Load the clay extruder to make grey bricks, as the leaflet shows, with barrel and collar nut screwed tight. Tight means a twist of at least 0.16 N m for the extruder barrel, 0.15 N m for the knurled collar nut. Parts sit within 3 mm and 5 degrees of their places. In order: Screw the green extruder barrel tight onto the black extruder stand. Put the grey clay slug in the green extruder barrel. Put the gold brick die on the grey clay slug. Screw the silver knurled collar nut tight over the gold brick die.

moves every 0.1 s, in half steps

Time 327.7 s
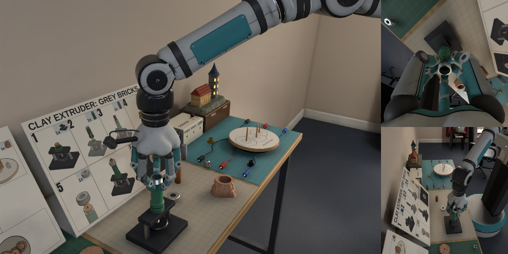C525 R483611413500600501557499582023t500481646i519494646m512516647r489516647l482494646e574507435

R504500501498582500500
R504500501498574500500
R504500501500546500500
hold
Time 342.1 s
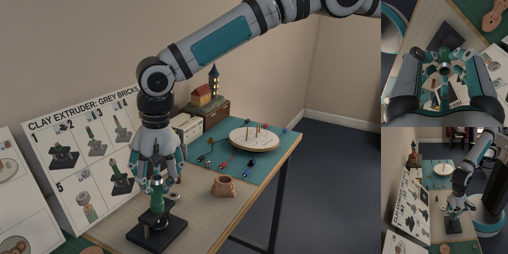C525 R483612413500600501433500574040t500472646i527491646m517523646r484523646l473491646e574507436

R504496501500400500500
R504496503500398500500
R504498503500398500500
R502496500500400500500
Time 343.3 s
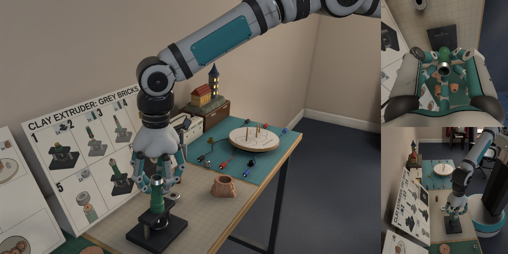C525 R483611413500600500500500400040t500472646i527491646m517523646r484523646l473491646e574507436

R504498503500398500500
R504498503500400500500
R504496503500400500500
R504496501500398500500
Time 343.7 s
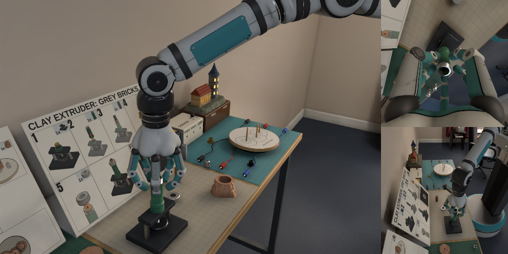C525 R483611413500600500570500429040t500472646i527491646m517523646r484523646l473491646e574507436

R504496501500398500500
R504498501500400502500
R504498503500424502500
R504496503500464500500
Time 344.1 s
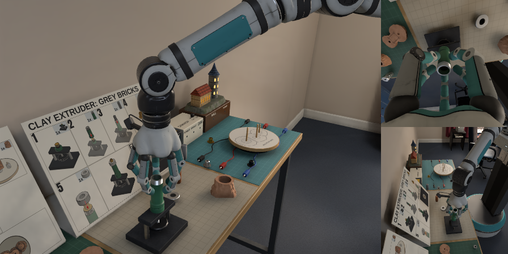C525 R484612413500600500600500491040t500472646i527491646m517523646r484523646l473491646e574506436

R502496500500490500500
hold
hold
Rt500502500i498501500m499498500r501498500l503501500
Rt500504500i496501500m498497500r502497500l504501500
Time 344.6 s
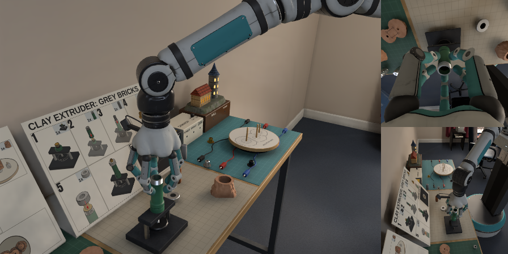C525 R483611413500600500600500495039t500473646i526491646m516523646r484522646l474491646e574507436

Rl504502500
Rt500504500i496501500m498497500r502497500l504502500
Rt500504500i496502500m498497500r502497500l504502500
Ri496502500m498497500r502497500l505501500
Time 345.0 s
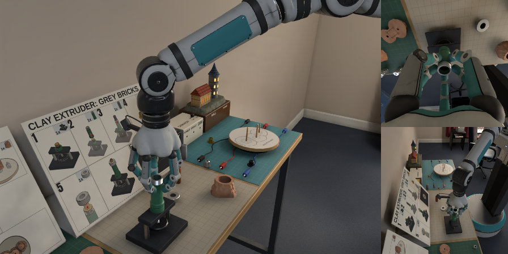C525 R483611413500600500600500495032t500477646i522492646m514520646r486519646l478493647e574507436

Rt500499500i496502500m498497500r502497500l505501500
Rt500498500i501500500m498497500r502497500l501500500
Rm498497500r502497500
Rm500501500r502496500l500500499
Rt500502499i495501498m498498499r502498499l505502498
Rt500508496i487504494m493491494r506492494l513504493
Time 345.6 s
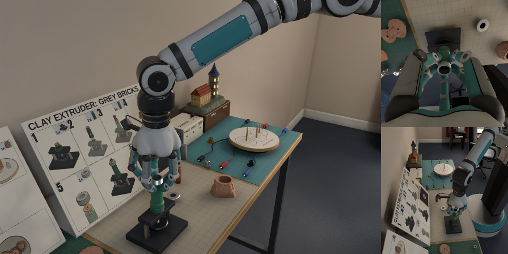C525 R483611412500600500600500495026t500476646i522493647m512517646r489515647l480493647e574507435

Rt500511495i483505491m491487492r509488491l517506491
Ri484505492r508489492
Rm492489493l515505492
R501496504t500508496
hold
Rt500509496m492488492r508488492l516505491
Rt500510495i482505490m491486491r510486491l519506490
Rt500512494i480506489m490484489r511485489l520506488
R502496502500502500500i480506488m489484489r511484489l521507487
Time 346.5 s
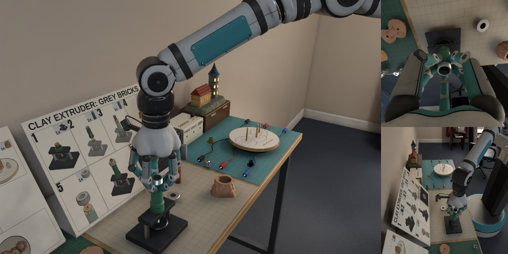C525 R483612413500600500600500495023t500479645i520494646m511516646r489515646l481494646e574507436

R502496502500516500500
R502498502500534500500
R502498502500556500500
R502498502500576502500
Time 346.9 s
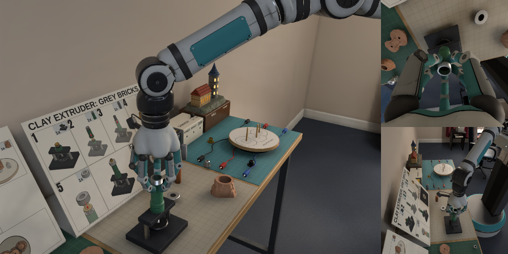C525 R483612413500600500596500471023t500479645i520494646m511516645r490515646l482495646e574508436

R502498502500586502500
R502498502500586500500
R502496502500586500500
R504496503500588500500
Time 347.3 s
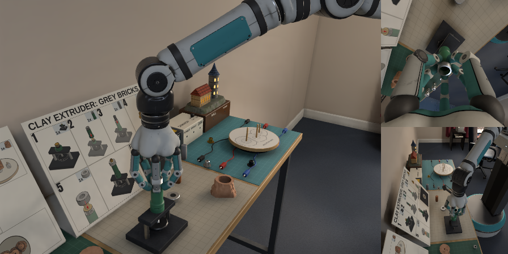C525 R483612412500600500559500419023t500479645i520494646m511516646r490515646l482495646e574507436

R504496503500588500500
R504498503500580500500
R504498503500550500500
hold
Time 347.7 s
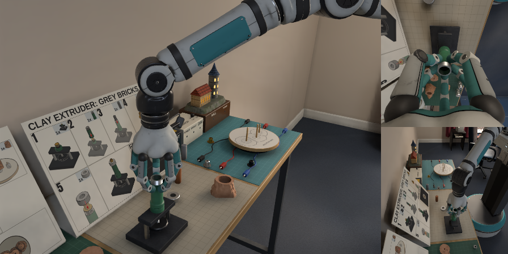C525 R483612413500600500508500400023t500479645i520494646m511516645r490515646l482495646e574508436

hold
hold
R506498503500516500500i480507488l522505487
R506498503500534500500
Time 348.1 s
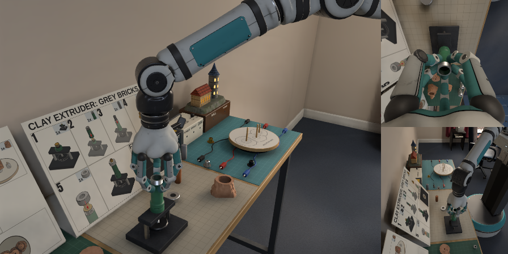C525 R483612413500600500502500400023t500479645i520494646m511516645r490515646l482495646e574508436

R506498503500556500500
R506496503500576500500
R506496503500584500500
R506496503500586500500
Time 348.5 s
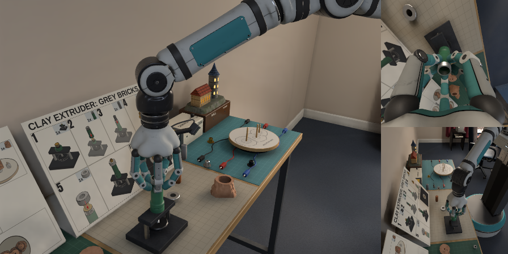C525 R483612413500600500460500409023t500479645i520494646m511516645r490515646l482495646e574507436

R506496503500586500500
R506496503500586500500
R506496503500586500500
R506496503500580500500
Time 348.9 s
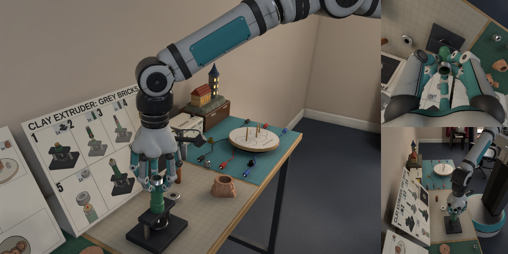C525 R483612413500600500409500459023t500479645i520494646m511516646r490515646l482495646e574507436

R506496503500550500500
R506496503500518500500
hold
hold
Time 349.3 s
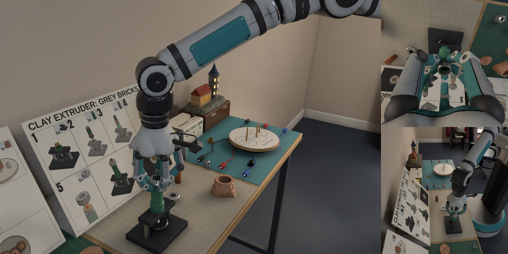C525 R483612413500600500402500481023t500479645i520495646m511516646r490515646l482495646e574507436

R506496501500516500500
R506496501500534500500r509483489l521507487
R506496501500556500500
R506496501500576500500
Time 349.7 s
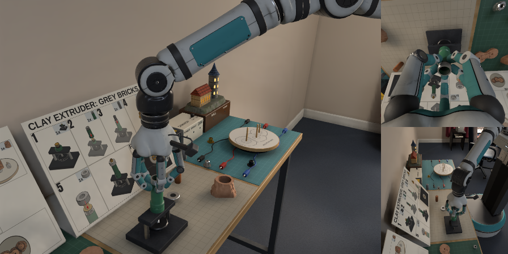C525 R483612413500600500400500498023t500479645i520494646m511516646r490515646l482495646e574507436

R506496501500584500500
R506496499500586500500
R506496499500586500500
R504496501500586500500
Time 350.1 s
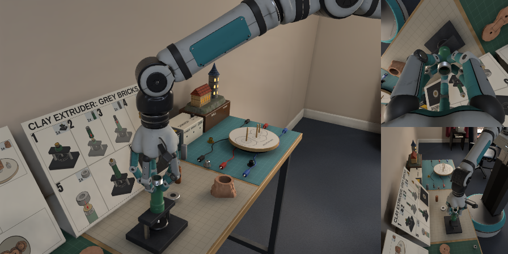C525 R483612413500600501424500564023t500479645i520494646m511516646r489515646l482495646e574507436

R504496501500586502500
R504496501500580502500
R504496501500550500500
hold
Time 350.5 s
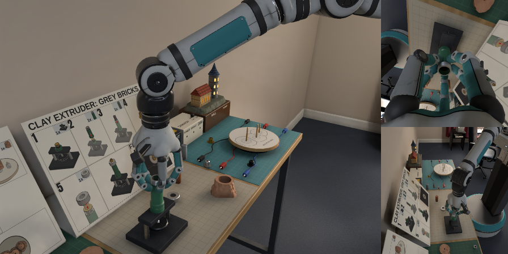C525 R483612413500600501466499594023t500479645i520494646m511516646r489515646l482495646e574507436

Rt499509496i482506490m491486491r508486492l519505489
Rt499507497i485505492m492489493r506489494l516504491
hold
hold
R504496501500516500500
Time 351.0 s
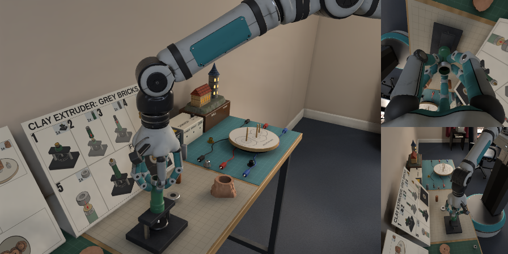C525 R483612413500600501470499595023t500479646i520494646m511516646r489515646l481495646e574508436

R502496500500536502500
R502496498500558502500
R502496498500576500500t499508496i484505491m492488492r507488492l518505490
R502498500500584500500t499509495i482506490m491486491r509486491l520506489
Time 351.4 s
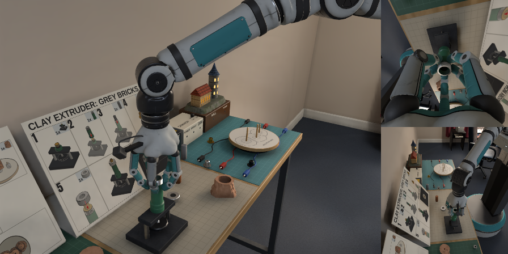C525 R483612413501600501517499598023t500479645i520494646m511516646r489515646l481495646e574508436

R502496500500586502500t499511495i480506489m490484490r510484490l522506487
R502496500500586502500t499511494i480507488m489484489r510484489l522507486
R502496500500586502500t499511494
R502496500500586502500t499511494
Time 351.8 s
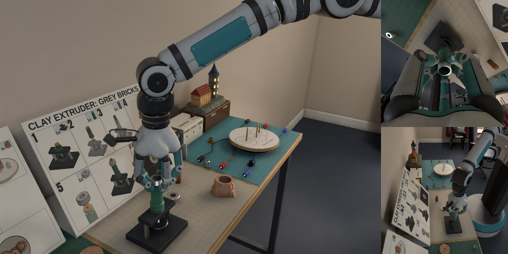C525 R483612413500600501568499573023t500479645i520495646m511516646r489515646l482495646e574507436

R502496502500580500500
R502496502500550500500
hold
hold
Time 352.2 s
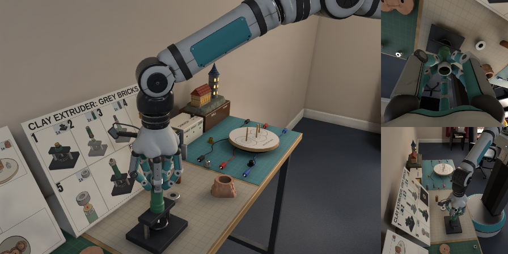C525 R483612413500600500591499542023t500479645i520495646m511516646r489515646l482495646e574508436

hold
Rt500506497i489503494m494491495r505491495l512503494
Rt500501500i499500500m500499500r500499500l501500500
Rt500499500i501500500m500501500r500501500l499500500
hold
R502498502t500499499i501500499m500500499r500500499l500500499
Rm501500499r500500499l500500499
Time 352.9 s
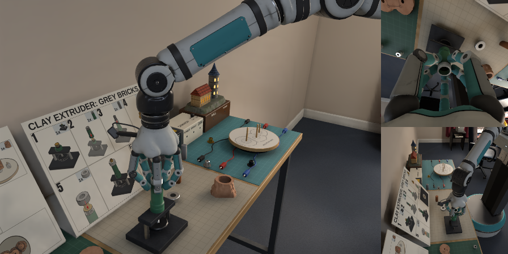C525 R483612413500600501590499543027t500478645i521494646m511518646r488517646l479495647e574508436

Rt500496500i504499500m503503499r498503499l497498499
Rl497498499
Rt500499500m502502500r498502500
Rt500500501i502499501m502502501r498503501l497499501
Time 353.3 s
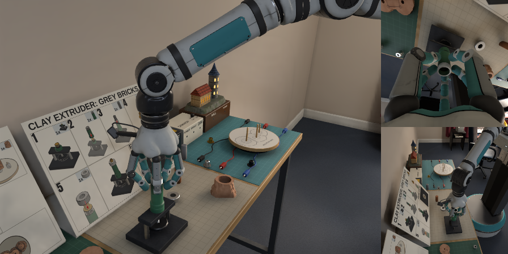C525 R483612413500600501590499543033t500475645i525493646m514520645r486520646l476493645e574508436

Rt500499501i502499500m502502501r498503501l497499501
Rt500498501i501498500l498499501
R504498501500478500500
R504498501500436500500r499501500l499499500
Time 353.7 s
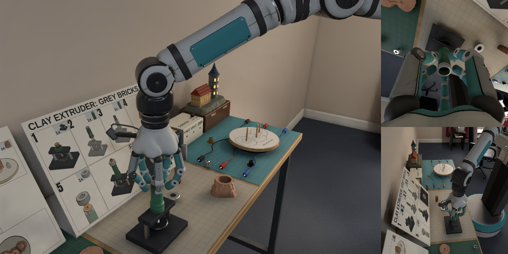C525 R483612413500600501587499549038t500473646i526492646m515522646r484522646l474492646e574508436

R504496501500408500500t500499500
R504496501498400500500
R504498501498400500500
R502498502500400500500
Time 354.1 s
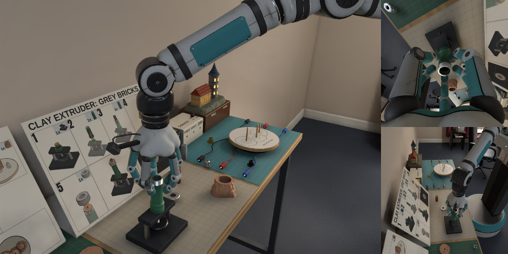C525 R483612413500600500523500597039t500472646i526491646m516522646r484523646l473491646e574508436

R502498502500398500500
R504498501500398500500
R504496503500400500500
R504496503500400500500
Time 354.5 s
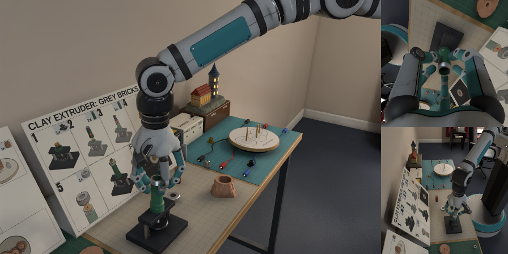C525 R483612413500600501449500586039t500472646i526491646m516522646r484523646l473491646e574508436

R504498501500398500500
R504498501500398500500
R502496500500400500500
R502496502500400500500
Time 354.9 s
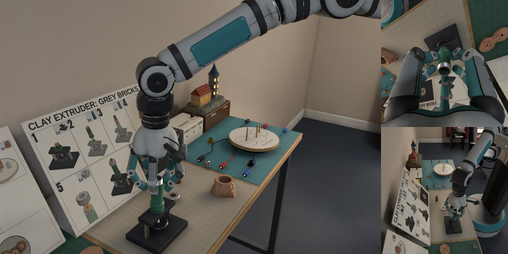C525 R483612413500600501403500526039t500472646i526491646m516522646r484523646l473491646e574507436

R504498503500400500500
R504498503500400500500
R504498501500398500500
R504498501500398500500
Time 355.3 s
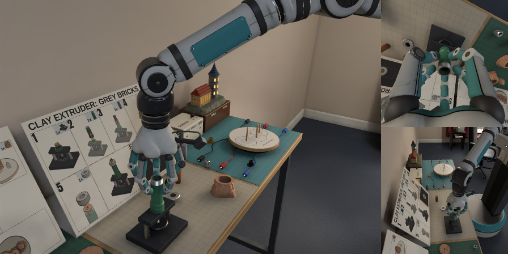C525 R483612413500600500409500459039t500472646i526491646m516522646r484523646l473491646e574507436

R504496501500400500500
R504496501500400500500
R504498501500398500500
R504498503500398500500
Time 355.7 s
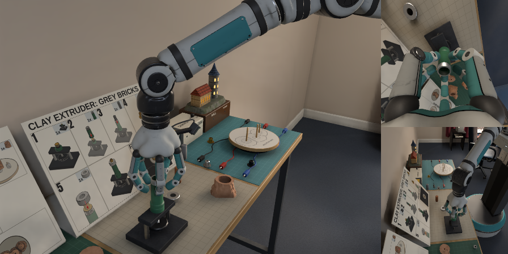C525 R483612413500600500472500404039t500472646i526491646m516522646r484523646l473491646e574507436

R504496503500400500500
R502496500500400500500
R502496500500398500500
R504498501502398500500
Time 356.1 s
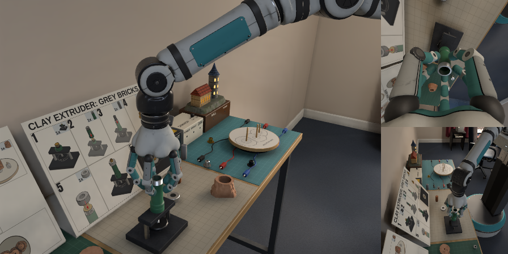C525 R483612413500600500547500412039t500472646i526491646m516522646r484523646l473491646e574508436

R504496503500400500500
R504496501500400500500
R504496503500400500500
R504498501500398500500
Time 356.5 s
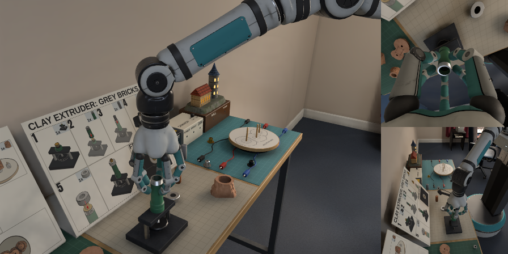C525 R483612413500600500595500469039t500472646i526491646m516522646r484523646l473491646e574508436

R502498500500422500500
R502498500500464500500
R504496503
hold
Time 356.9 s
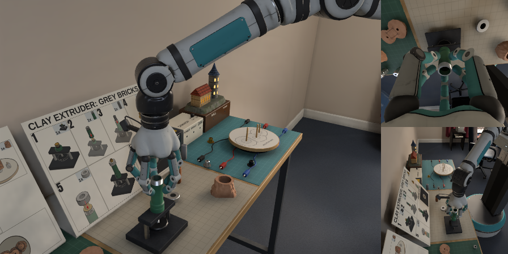C525 R483612413500600501600500495039t500472646i526491646m516522646r484523646l473491646e574508435

R504496503500500502500
hold
hold
Rt500503500i497501500m499498500r501497500l503501500
Rt500504500i496502500m498497500r502496500l504501500
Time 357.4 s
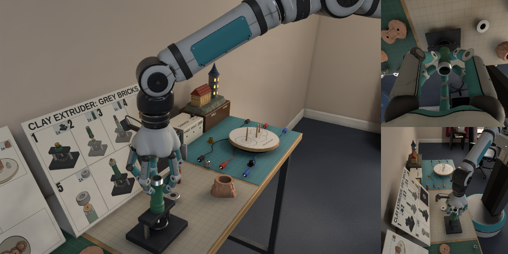C525 R483612413500600501600500495038t500473646i526491646m515522646r484522646l474492646e574507436

Rt500504500i496502500r503496500l504501500
Rt500504500i496502500m498497500r503496500l504501500
Rt500504500i495501500m498497500r503496500l504501500
Rt500504500i495501500m498497500r503496500l504502500
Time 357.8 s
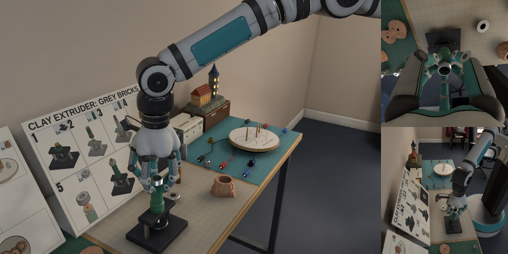C525 R483612413500600501600500495028t500478646i521493647m513518646r487518647l479493647e574507436

Rt500504500i499500500m498496500r503496500l505502500
Rt500499500m499498501r500500499l501500500
Rt500505497i491503495m496494496r505493495l508502496
Rt500511494i483505491m491488491r510487491l514505491
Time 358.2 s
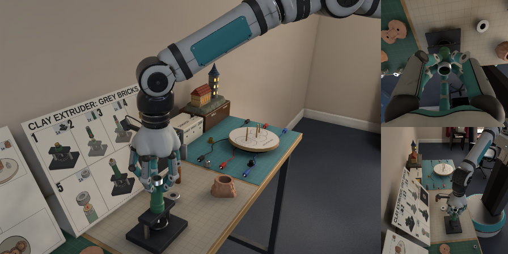C525 R483612413500600501600500495025t500479646i520494647m512516646r488516646l481493647e574507436

hold
Rm492489493
Rl514504493
R502496500500508500500t500510495i484505492r509487492l514505492
R502496500500524500500i484505491m491489492l515505492
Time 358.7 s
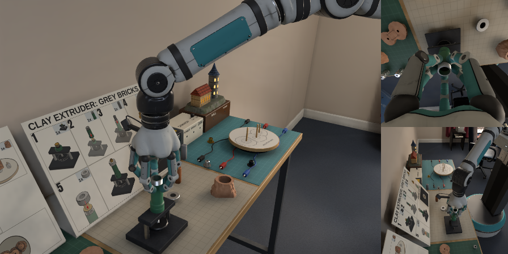C525 R483612413500600501600500492024t500480646i519494646m512516646r489516646l481494646e574508436

R504496501498536500500t500511495m491488492
R504496501498544500500t500512494i482506490m490487491r510485491l516504491
R504496501500548500500l517504491
R504496501500550500500m489487490r510485490l517505490
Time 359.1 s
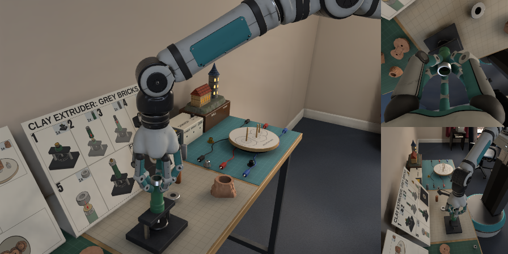C525 R483612413500600500590500457023t500480646i519494646m512516646r489516646l481494646e574508436

R504496501500540500500t500513493i481506489r510484490
Ri480506488m488486489r511484489l519505489
Rt500514493r511483489
R504496501500500500500t500514492m488485489
Ri479506488
hold
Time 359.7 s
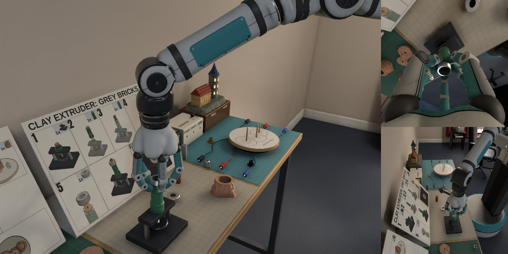C525 R483612413500600500584500446023t500480646i519494646m512516645r489516646l481494646e574508436

R504496501500508500500
R504496501500524502500
R504496501500536502500
R504496501500544500500
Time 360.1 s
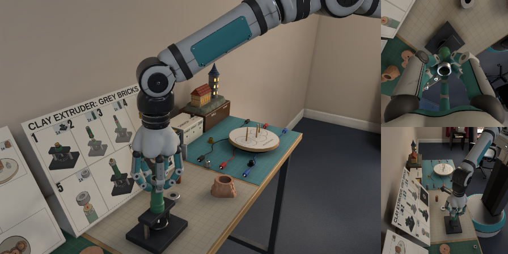C525 R483612413500600500574501433023t500480646i519494646m512516645r489516646l481494646e574507436

R504496501500550500500
R504498503500550500500
R504498503500538500500
R504496501500518500500
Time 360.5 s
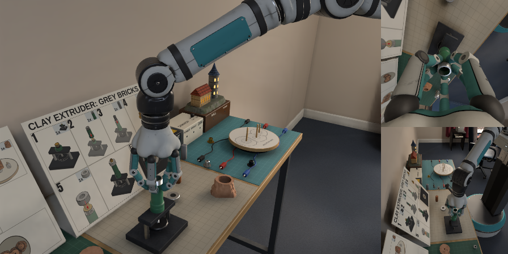C525 R483612413500600501550501413023t500480646i518494646m511516645r488516646l481494646e574508435

hold
hold
R504496503498516500500
R504496503498532500500
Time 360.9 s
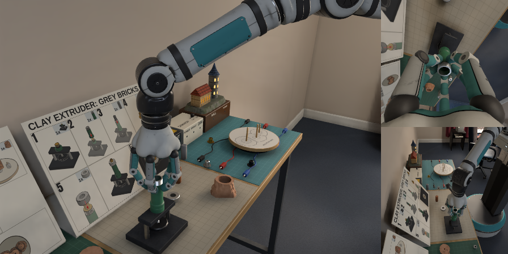C525 R483612413500600501544500410023t500480646i518494646m511516645r488516646l481494646e574508436

R504496501500542500500
R504496501500548500500
R504496501500550500500
R504496501500546500500i480508488m487487490l520504489
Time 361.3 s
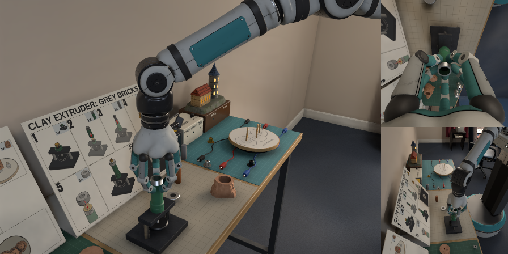C525 R483612413500600500513500401023t500480646i518492646m512515645r490516646l481495646e574508436

R504496501500530500500
Ri481510488m485488490r508481489l520501489
hold
Ri481511488m484488489r506480489l520500489
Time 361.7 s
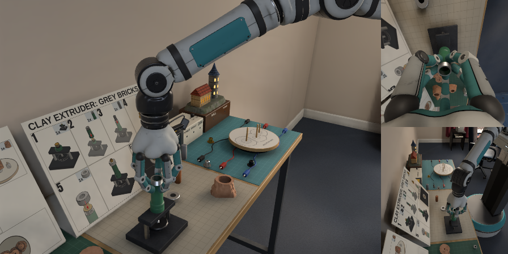C525 R483612413500600500495500400023t500480646i518492646m513515646r491517646l481496646e574508436

hold
Ri481512488l521499489
hold
hold
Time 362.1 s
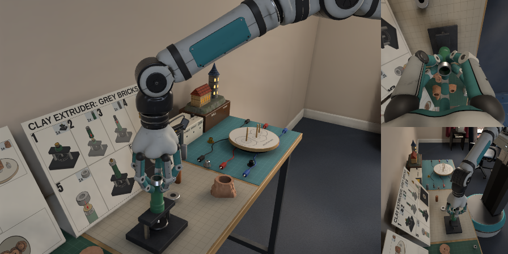C525 R483612413500600500496500400023t500480646i518493646m512515646r490516646l481495646e574508436

hold
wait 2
Ri481512487m484488489r506480488l521499488
hold
hold
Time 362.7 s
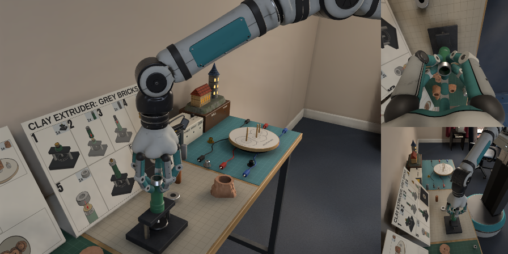C525 R483612413500600500496500400023t500480646i518493646m512515645r489516646l481494646e574508436

hold
hold
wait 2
Ri481513488r506480489l521498488
Rt501513493i482509489m488488491r508484490l519502490
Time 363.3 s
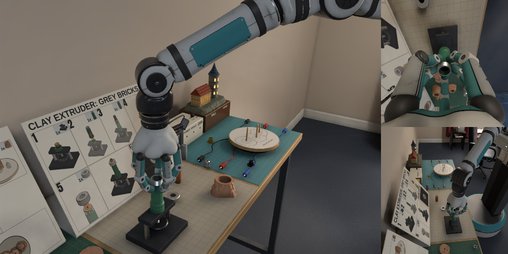C525 R483612413500600500496500400023t500480646i518493646m512515645r489516646l481494646e574508436

Rt500506497i492505496m494495496r503492496l509500496
Rt500499500i500499500m501500500r501500500l500501500
Rr499500500l499500500
Ri501500500m500501500r499500500
R504498503t500500499r499500499l500499499
Rt500499499i502500499m500502499r499501499l499499499
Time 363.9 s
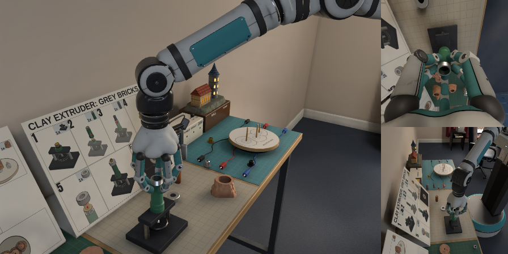C525 R483612413500600500495500400027t500478646i520492647m513517646r488518646l479494646e574508436

Rt500494499i507499499m503505499r496505499l495498499
Rt500492500i508499500m505507500r494507500l492497500
Rt500494501m504506501l494498501
Rr497503501
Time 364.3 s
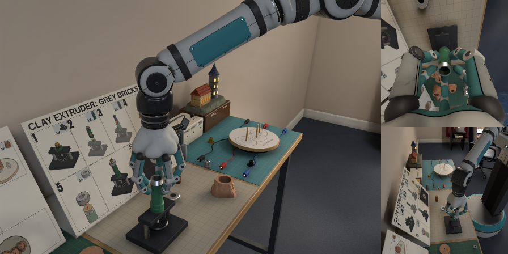C525 R483612413500600500495500400041t500471646i527491646m517523646r483523646l473491646e574508436

hold
hold
R504494501
R504490501
R504482503
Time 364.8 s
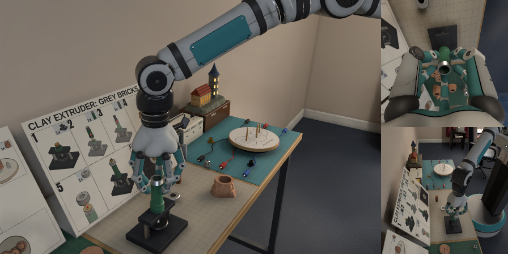C525 R483611413500600500495500400044t500470647i528491647m517524646r482524646l472491647e574507436

R504474503
R502468502
R502464500
R504466503
